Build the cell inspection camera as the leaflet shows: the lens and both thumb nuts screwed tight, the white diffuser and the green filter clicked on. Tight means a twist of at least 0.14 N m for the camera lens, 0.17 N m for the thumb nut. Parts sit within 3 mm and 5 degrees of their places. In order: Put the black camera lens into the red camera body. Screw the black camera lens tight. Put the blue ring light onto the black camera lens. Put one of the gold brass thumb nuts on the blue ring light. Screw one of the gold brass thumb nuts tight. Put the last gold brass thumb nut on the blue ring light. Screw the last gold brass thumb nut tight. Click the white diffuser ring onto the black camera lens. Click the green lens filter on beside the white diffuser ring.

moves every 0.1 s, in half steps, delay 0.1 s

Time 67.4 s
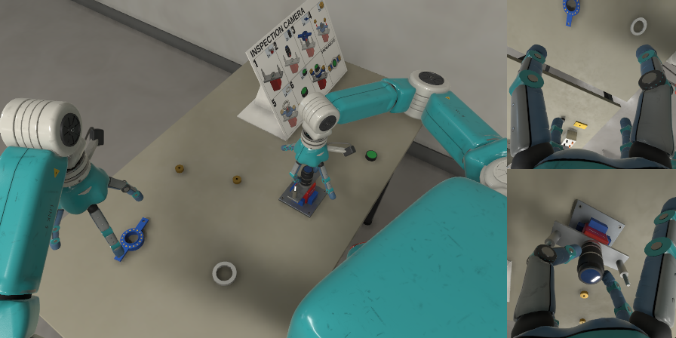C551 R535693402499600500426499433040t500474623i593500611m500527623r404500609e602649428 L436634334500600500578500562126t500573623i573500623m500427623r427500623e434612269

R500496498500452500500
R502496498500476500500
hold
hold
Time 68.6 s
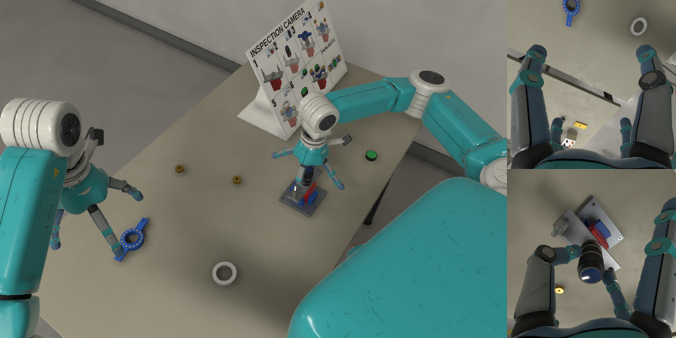C551 R534693403499600500448499415035t500477623i593500611m500525623r404500609e602649428 L436634334500600500578500562126t500573623i573500623m500427623r427500623e434612269

Rt500505500m500496500
Rt500499500i503500497m500496500
Rt500499500
Rm500496501
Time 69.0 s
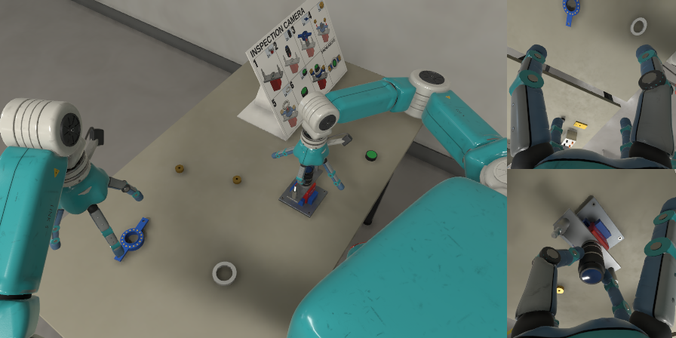C551 R534693403499600500448499415031t500477623i593500611m500521623r404500609e602649428 L436634334500600500578500562126t500573623i573500623m500427623r427500623e434612269

Rm500496501
Rt500501500m500499500
Rt500506498i503500498m500494497
Rt500510496i500500499m500488493r503500503
Rt500512495i497500502m500484492r506500505
Ri495500504
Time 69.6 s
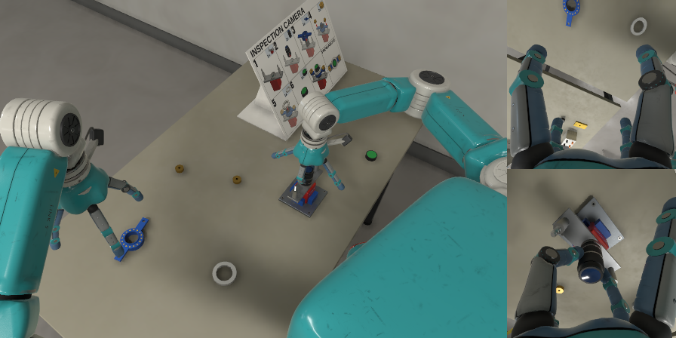C551 R534693403499600500448499415028t500479623i593500611m500519623r405500610e602649428 L436634334500600500578500562126t500573623i573500623m500427623r427500623e434612269

Rt500512495i495500504m500484492r505500504
Ri495500504r505500504
Ri494500504r505500504
Ri494500504r506500504
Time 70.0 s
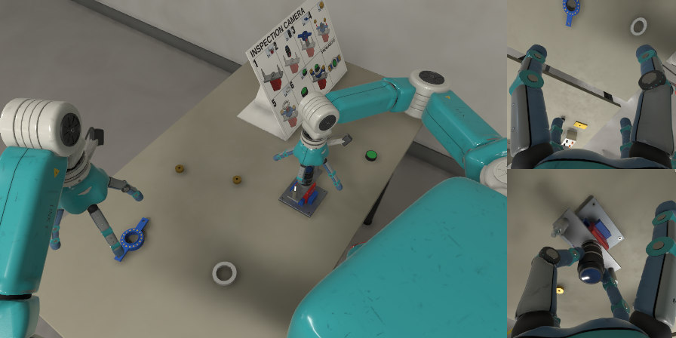C551 R534693403499600500448499415027t500479623i588500616m500519623r411500615e602649428 L436634334500600500578500562126t500573623i573500623m500427623r427500623e434612269

Ri495500503r503500502
Ri495500503r502500501
Rr502500501
hold
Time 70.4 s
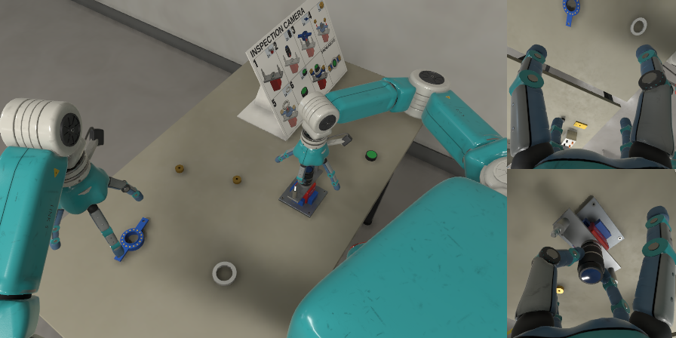C551 R534693403499600500448499415027t500479623i581500620m500519623r416500618e602649428 L436634334500600500578500562126t500573623i573500623m500427623r427500623e434612269

Ri498500501r504500502
hold
hold
Ri498500501r504500502
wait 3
Rr502500501
hold
hold
R500496498500518500500
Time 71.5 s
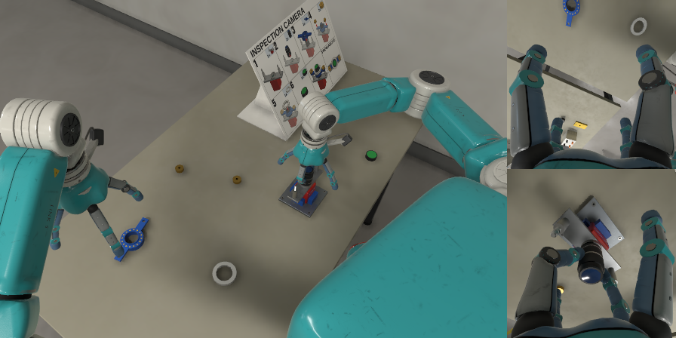C551 R534693403499600500448499415027t500479623i578500621m500519623r424500622e602649428 L436634334500600500578500562126t500573623i573500623m500427623r427500623e434612269

R500496498500550500500
R500496498500572500500
R500496498500580500500
R500496498500580500500
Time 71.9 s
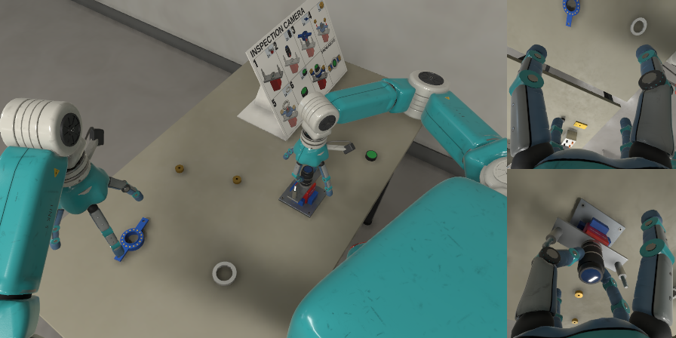C551 R534693403499600500415500447027t500479623i578500621m500519623r424500622e602650428 L436634334500600500578500562126t500573623i573500623m500427623r427500623e434612269

R500496498500580500500
R502496498500580500500
R502496498500580500500
R500496498500580500500
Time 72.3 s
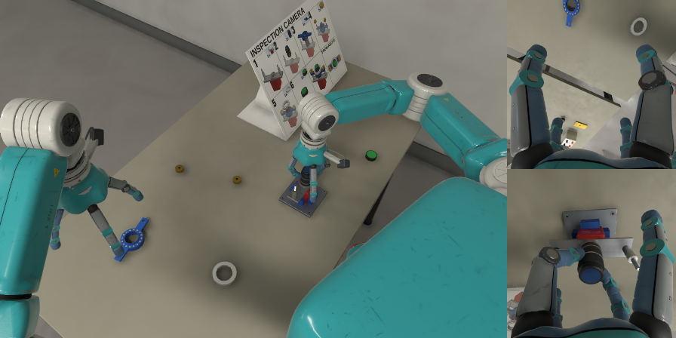C551 R534693403500600501400500504027t500479623i578500621m500519623r424500622e601651428 L436634334500600500578500562126t500573623i573500623m500427623r427500623e434612269

R500496498500582500500
R502496498500582500500
R502496498500580500500
R500496498500580500500
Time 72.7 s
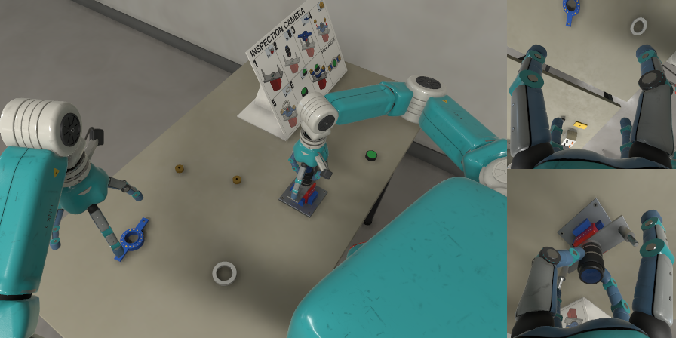C551 R534693403500600501420500560027t500479623i578500621m500519623r424500622e601653427 L436634334500600500578500562126t500573623i573500623m500427623r427500623e434612269

R500496498500580500500
R502496498500580500500
R502496498500580500500
R500496498500580500500
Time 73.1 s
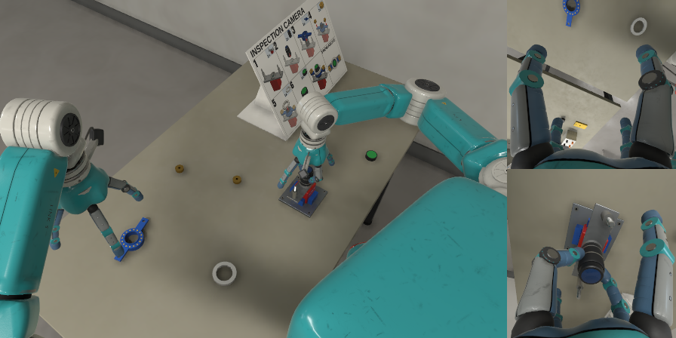C551 R535693403501600500467500595027t500479623i578500621m500519623r424500622e601654427 L436634334500600500578500562126t500573623i573500623m500427623r427500623e434612269

R500496498500580500500
R500496498502580500500
R502496500502580500500
R502496498500580502500
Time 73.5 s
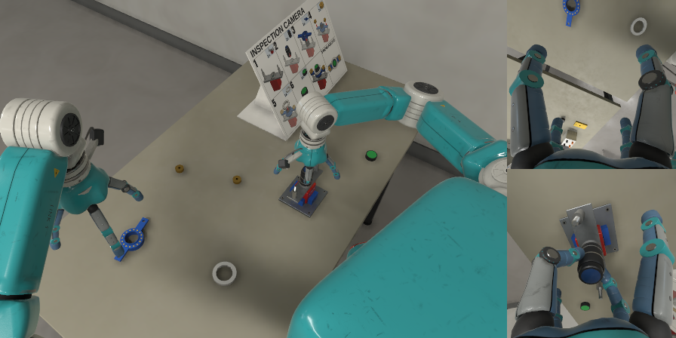C551 R535693403501600500526499597027t500479623i578500621m500519623r424500622e600656426 L436634334500600500578500562126t500573623i573500623m500427623r427500623e434612269

R500496498500564502500
R500496498500532500500
hold
hold
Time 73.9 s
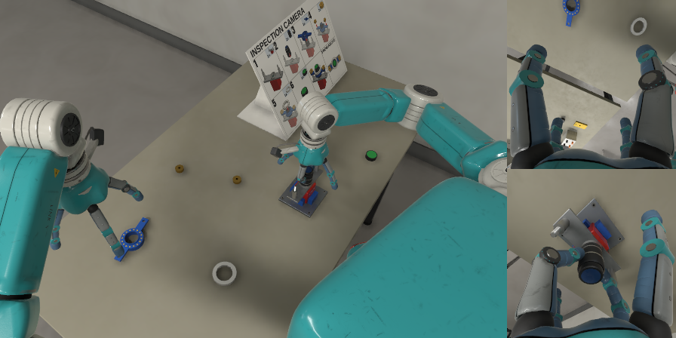C551 R535693403501600500553500585027t500479623i578500621m500519623r424500622e600658426 L436634334500600500578500562126t500573623i573500623m500427623r427500623e434612269

Rt500508497m500488495
Rt500503499m500496498
Rt500499500m500501500
Rt500498500m500502500
Rt500496500m500503500
Rt500496500m500503500
R502498498t500498500
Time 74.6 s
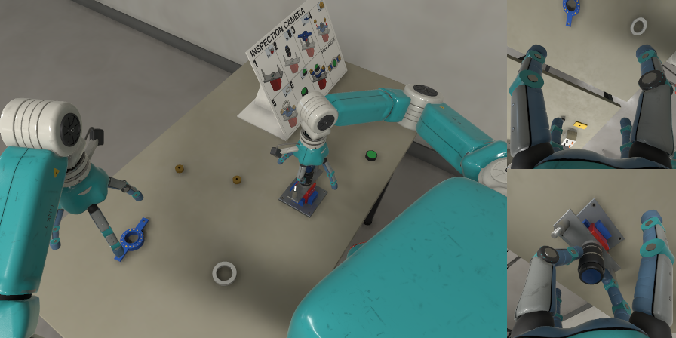C551 R535693403500600500553500585035t500475623i578500621m500523623r424500622e600657426 L436634334500600500578500562126t500573623i573500623m500427623r427500623e434612269

Rt500499500i506500497m500503500r493500496
Rt500499500i511500494r488500493
Ri510500493m500502500
Ri507500495r489500493
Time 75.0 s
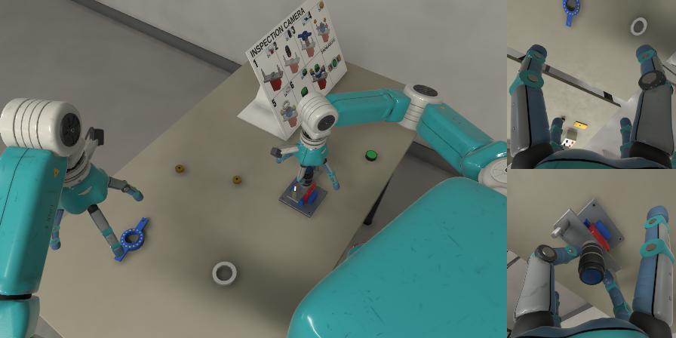C551 R535693403500600500553500585039t500474623i587500616m500526623r415500617e601658426 L436634334500600500578500562126t500573623i573500623m500427623r427500623e434612269

Ri509500493r490500493
Ri510500492r492500494
Ri508500493
Ri503500497
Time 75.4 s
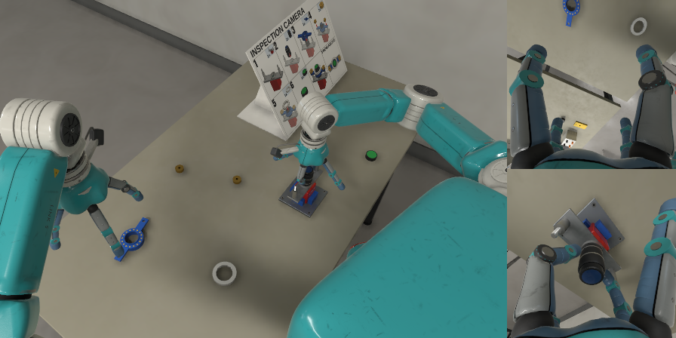C551 R535693403501600500553500585039t500474623i594500610m500526623r405500610e601658426 L436634334500600500578500562126t500573623i573500623m500427623r427500623e434612269

Ri502500498
Rr499500499
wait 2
R500496498500486500500
R500496498500462500500r498500498
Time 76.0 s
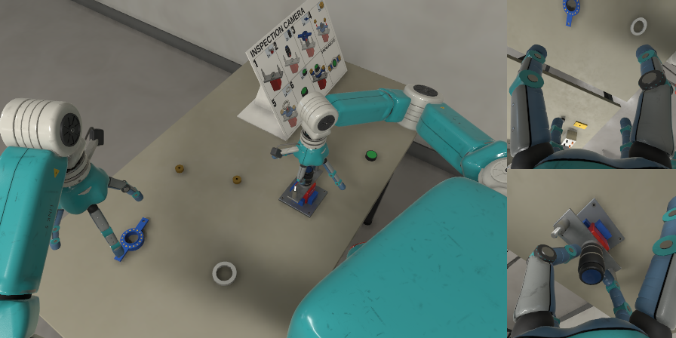C551 R535693403501600500552500586040t500474623i596500609m500526623r405500610e601658426 L436634334500600500578500562126t500573623i573500623m500427623r427500623e434612269

R500496500500444500500
R500496500500438500500
R500496498500438500500
R503496496500438500500
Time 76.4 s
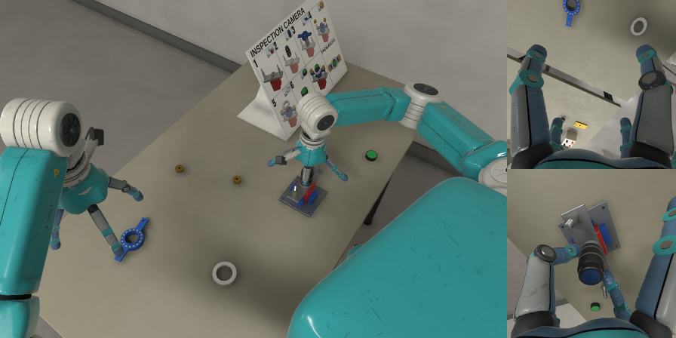C551 R535693403501600500514500599040t500474623i596500609m500526623r405500610e600656426 L436634334500600500578500562126t500573623i573500623m500427623r427500623e434612269

R502496498500438500500
R500496500500438500500
R500496500500438500500
R502496498500438500500
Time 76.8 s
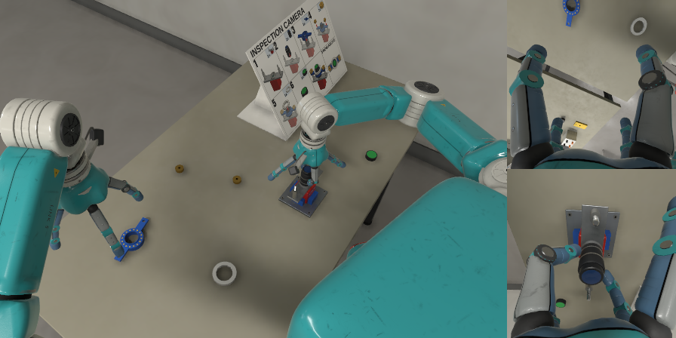C551 R534693403501600500468500595040t500474623i596500609m500526623r405500610e601655427 L436634334500600500578500562126t500573623i573500623m500427623r427500623e434612269

R502496498500438500500
R500496498500438502500
R500496498500438502500
R502496498502438500500
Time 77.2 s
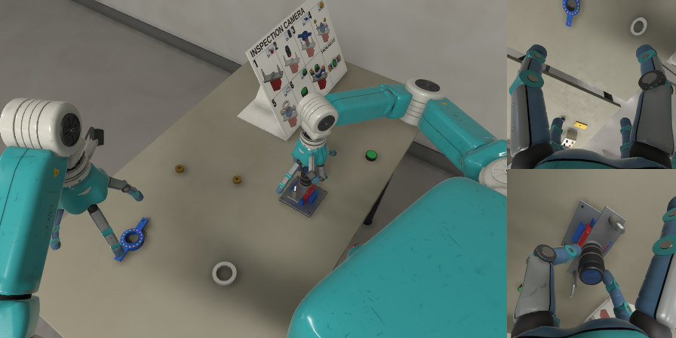C551 R534693403500600500429500570040t500474623i596500609m500526623r405500610e601654427 L436634334500600500578500562126t500573623i573500623m500427623r427500623e434612269

R502496500502438500500
R500496500500438500500
R500498498500438500500
R502498498500438500500
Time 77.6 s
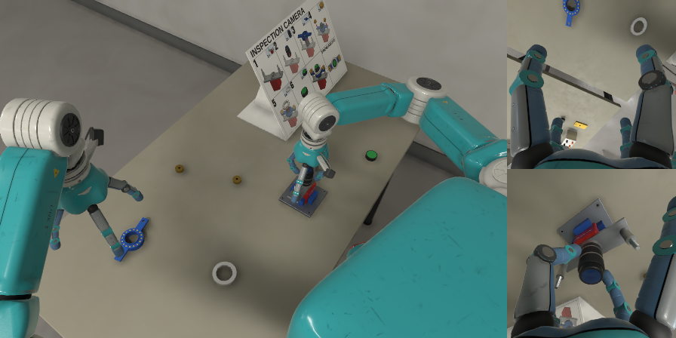C551 R534693403499600501405499531040t500474623i596500609m500526623r405500610e601653427 L436634334500600500578500562126t500573623i573500623m500427623r427500623e434612269

R502496498500438500500
R500496498500438500500
R500496498500438500500
R502496498500438500500
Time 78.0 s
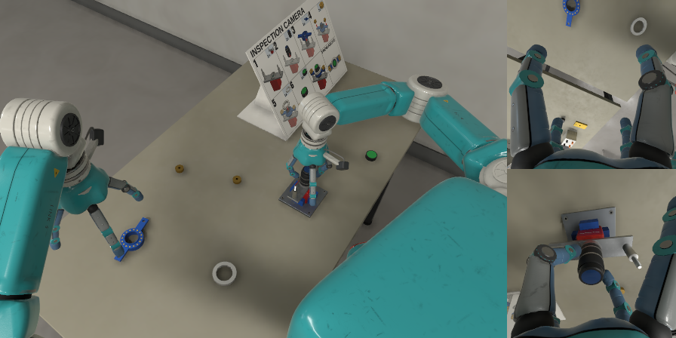C551 R534693403499600500401499485040t500474623i596500609m500526623r405500610e602652428 L436634334500600500578500562126t500573623i573500623m500427623r427500623e434612269

R502496500500438500500
R500496500502438500500
R500496498502438500500
R500496498500438500500
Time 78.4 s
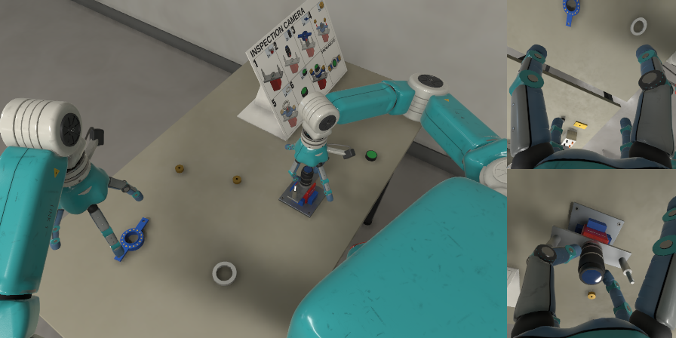C551 R534693403499600501419500442040t500474623i596500609m500526623r405500610e602651428 L436634334500600500578500562126t500573623i573500623m500427623r427500623e434612269

R502496498500438500500
R502496498500452500500
R500496498500476500500
hold
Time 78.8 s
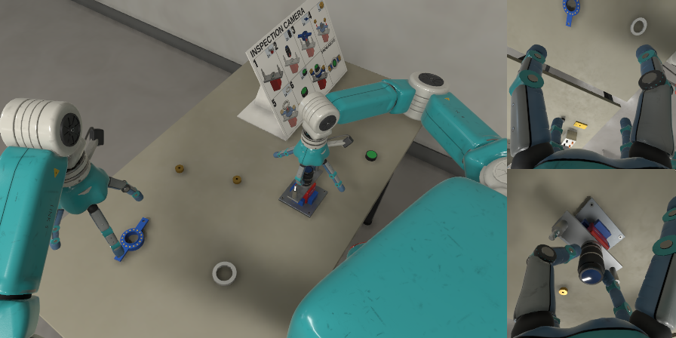C551 R535693403499600500447499415040t500474623i596500609m500526623r405500610e602650428 L436634334500600500578500562126t500573623i573500623m500427623r427500623e434612269

hold
hold
R502496498
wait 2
Rt500504500m500496500r499500499
Rt500505500m500495500
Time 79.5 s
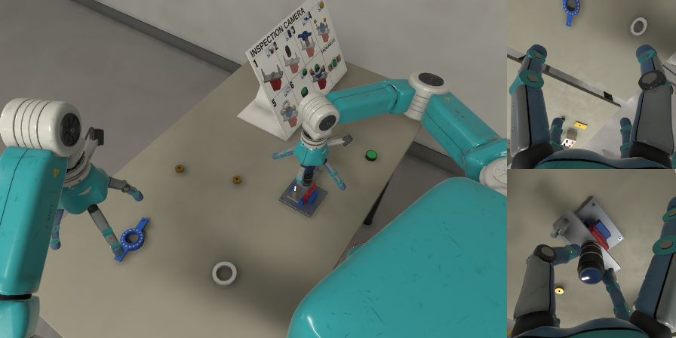C551 R535693403499600500447499415038t500474623i596500609m500526623r405500610e602650428 L436634334500600500578500562126t500573623i573500623m500427623r427500623e434612269

Rm500495500
Rt500505500m500495500
Rt500499500m500495500r498500498
Rt500499500m500497500
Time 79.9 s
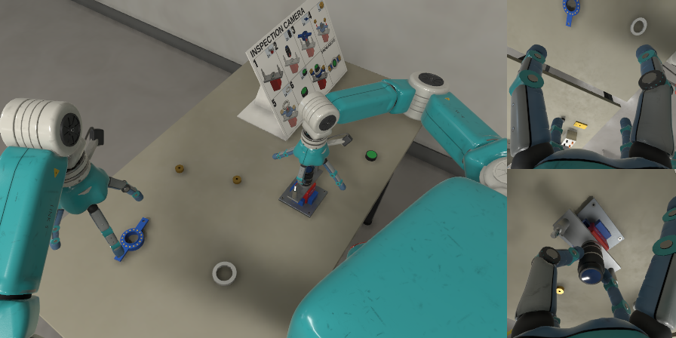C551 R535693403499600500447499415030t500478623i596500609m500521624r406500610e602650428 L436634334500600500578500562126t500573623i573500623m500427623r427500623e434612269

Rt500505498i499500501m500493497r499500499
Rt500510496i495500504m500488494r501500501
Rt500513494m500483491r504500503
Rt500512495i495500504r506500504
Rt500512495i495500504r506500504
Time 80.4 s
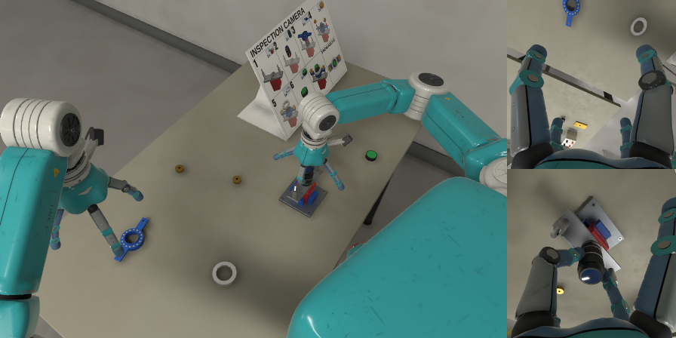C551 R535693403499600500447500415027t500479623i592500612m500519623r410500614e602650428 L436634334500600500578500562126t500573623i573500623m500427623r427500623e434612269

Ri495500504r506500504
Ri494500504r506500504
Ri494500504r506500503
Ri494500504r506500503
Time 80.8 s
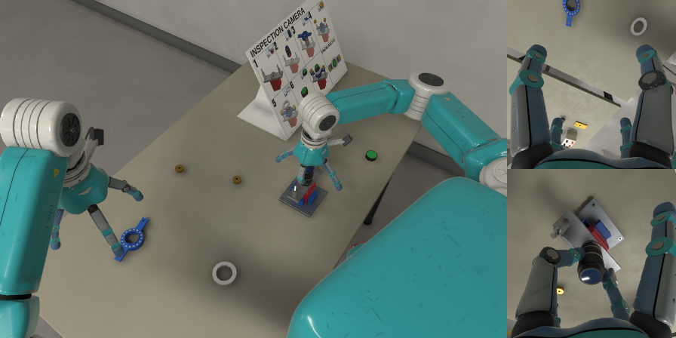C551 R535693403499600500447500415027t500480623i585500617m500519623r417500618e602650428 L436634334500600500578500562126t500573623i573500623m500427623r427500623e434612269

Ri494500503r506500503
Ri495500503r505500503
hold
Ri496500502r503500501
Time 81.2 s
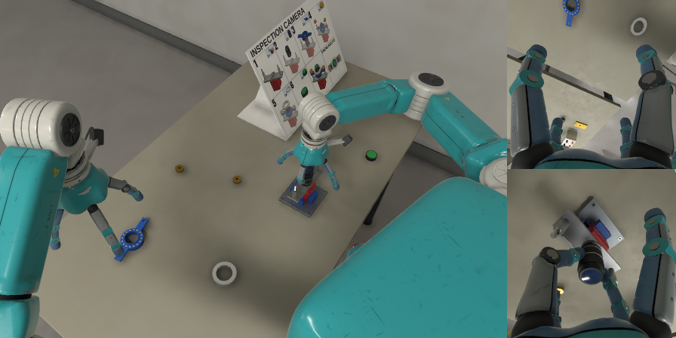C551 R535693403499600500447500415027t500480623i580500620m500519623r423500621e602650428 L436634334500600500578500562126t500573623i573500623m500427623r427500623e434612269

hold
hold
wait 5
R500496498500518500500
R500496498500550500500
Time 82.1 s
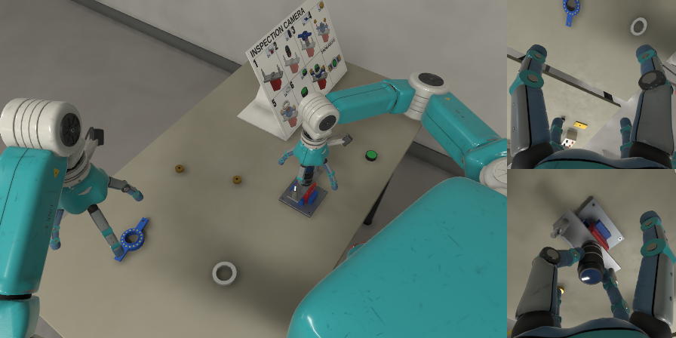C551 R535693403499600500443500418027t500480623i577500622m500519623r425500621e602650428 L436634334500600500578500562126t500573623i573500623m500427623r427500623e434612269

R500496498500572500500
R502496498500580500500
R502496498500580500500
R500496498500580500500
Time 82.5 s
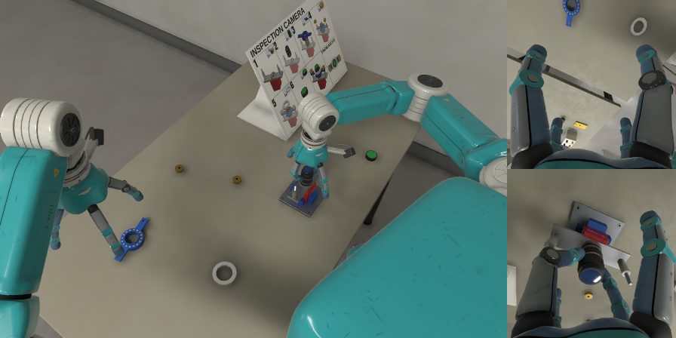C551 R535693403499600500408500461027t500480623i577500622m500519623r425500621e602652428 L436634334500600500578500562126t500573623i573500623m500427623r427500623e434612269

R500496498500580500500
R500496498500580500500
R500496498500582500500
R502496498500582500500
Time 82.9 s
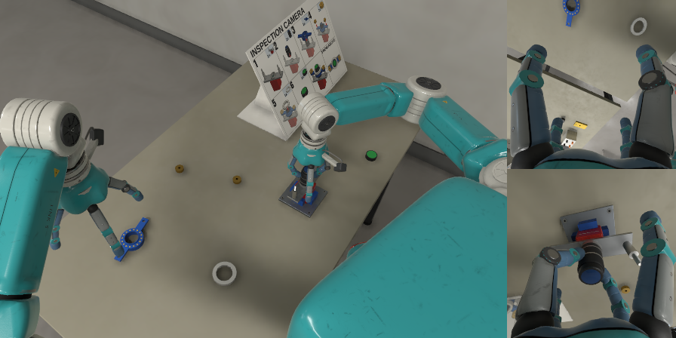C551 R534693403500600501402500519027t500480623i577500622m500519623r425500621e601653427 L436634334500600500578500562126t500573623i573500623m500427623r427500623e434612269

R502496498500580500500
R500496498500580500500
R500496498500580502500
R500496498500580502500
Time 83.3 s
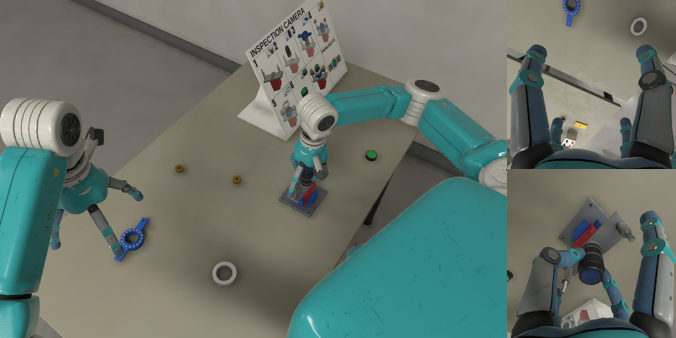C551 R534693403500600500430500571027t500480623i577500622m500520623r425500621e601655427 L436634334500600500578500562126t500573623i573500623m500427623r427500623e434612269

R502496498500580500500
R502496498500582500500
R500496498500580500500
R500496498500580500500
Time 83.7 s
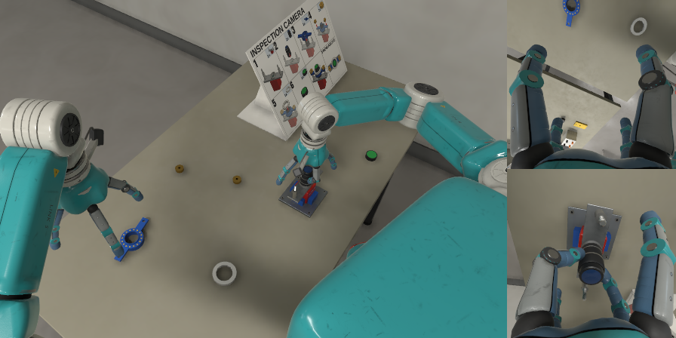C551 R535693403500600500482500598027t500480623i577500622m500520623r425500621e601657426 L436634334500600500578500562126t500573623i573500623m500427623r427500623e434612269

R500496498500580500500
R502496498500582500500
R502498498500582500500
R502498498500564500500
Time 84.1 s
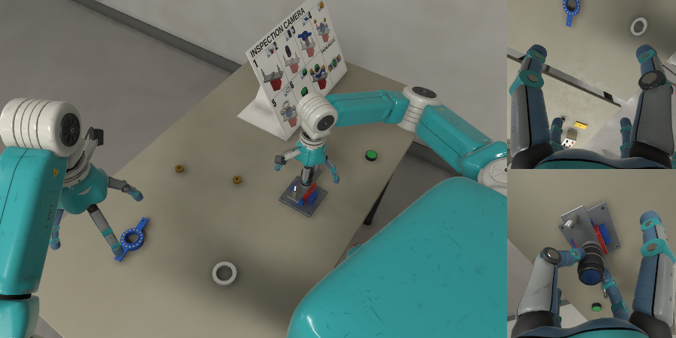C551 R534693403500600500540500591027t500480623i577500622m500520623r425500621e600659426 L436634334500600500578500562126t500573623i573500623m500427623r427500623e434612269

R502496498500532498500
hold
R502498498500500500500
hold
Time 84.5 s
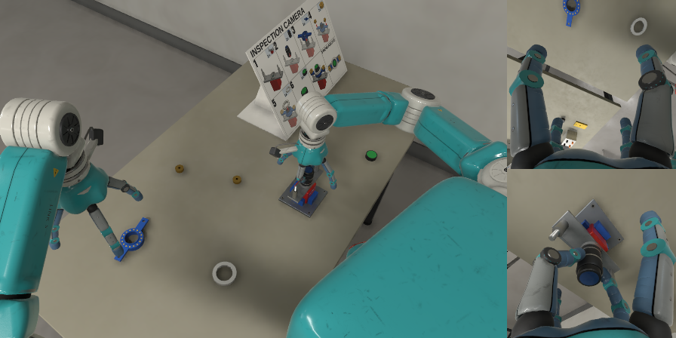C551 R534693403501600500553500585026t500480623i577500622m500520623r425500621e600660425 L436634334500600500578500562126t500573623i573500623m500427623r427500623e434612269

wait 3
R502496498t500509496i499500500m500486494 L502498498
Rt500504499m500494498
Rt500499500i501500500m500501500
Rt500498500i501500500m500502500
R502498498t500497500m500503500
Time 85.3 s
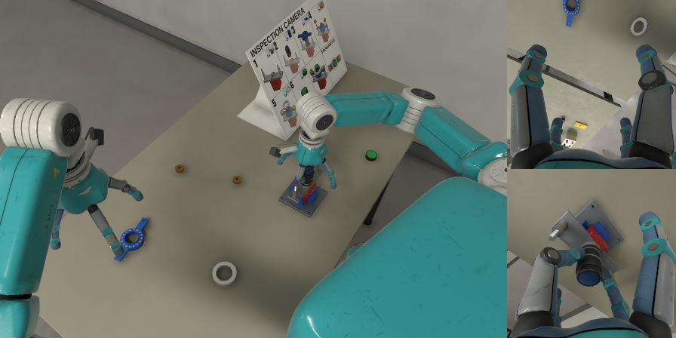C551 R534693403501600500552500585029t500479623i577500621m500521623r425500621e600660425 L436634334500600500578500562126t500573623i573500623m500427623r427500623e434612269

Rt500496500m500504500
Ri502500499m500504500r497500499
Ri508500496r491500496
Rt500499500i511500493r489500494
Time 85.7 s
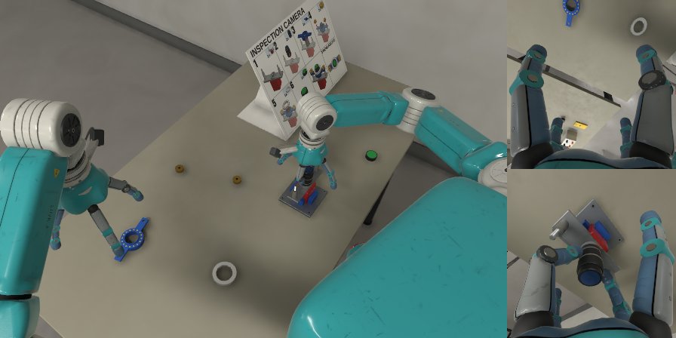C551 R534694403501600500553500585037t500475623i578500621m500525623r423500621e600660425 L436634334500600500578500562126t500573623i573500623m500427623r427500623e434612269

Rt500499500i511500493r489500493
Ri508500494m500501500r489500492
Ri509500493r491500494
Ri507500494
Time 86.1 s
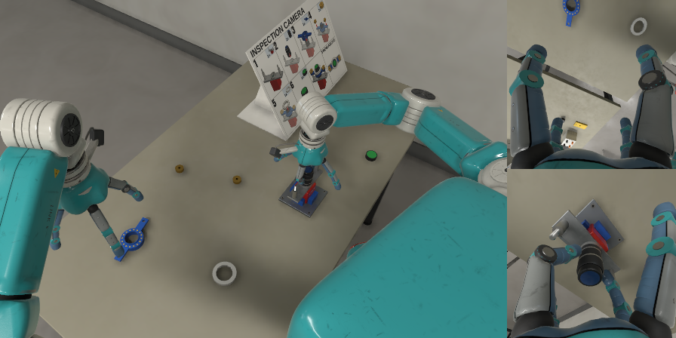C551 R534694403501600500553500585039t500474623i589500614m500526623r410500613e600660425 L436634334500600500578500562126t500573623i573500623m500427623r427500623e434612269

Rr495500496
Ri503500497
hold
Rr498500498
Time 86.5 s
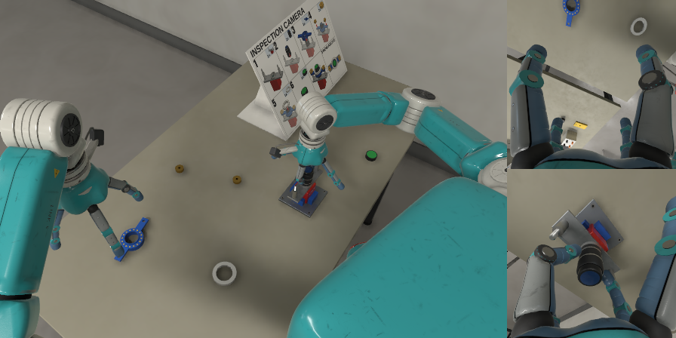C551 R534693403501600500553500585040t500474623i596500608m500527623r406500610e600660425 L436634334500600500578500562126t500573623i573500623m500427623r427500623e434612269

hold
Ri500500501
hold
R500496498500498500500i500500501
R500496498500478500500
R502496498500454500500
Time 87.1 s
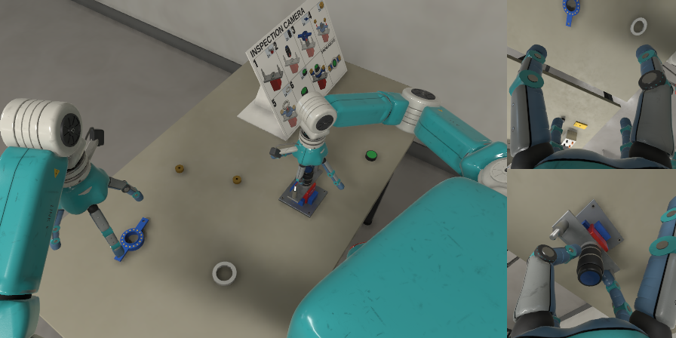C551 R534693403501600500547500588040t500474623i596500609m500527623r406500610e600660425 L436634334500600500578500562126t500573623i573500623m500427623r427500623e434612269

R502496498500442500500i501500499
R502496498500438500500
R502496498500438500500
R502496498500438500500
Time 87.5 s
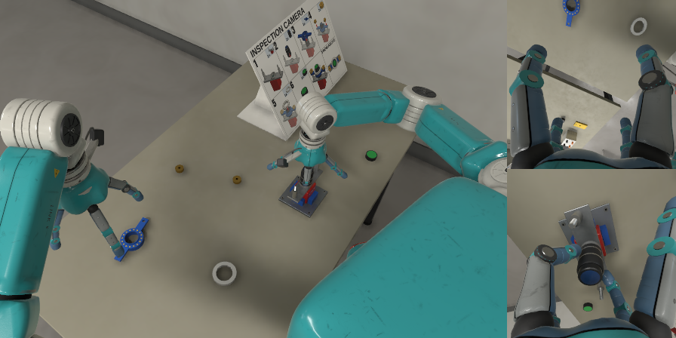C551 R534693403501600500504500600040t500474623i595500610m500527623r406500610e600658426 L436634334500600500578500562126t500573623i573500623m500427623r427500623e434612269

R502496498500438502500
R502496498500438502500
R502498498500440500500
R502498498500458500500
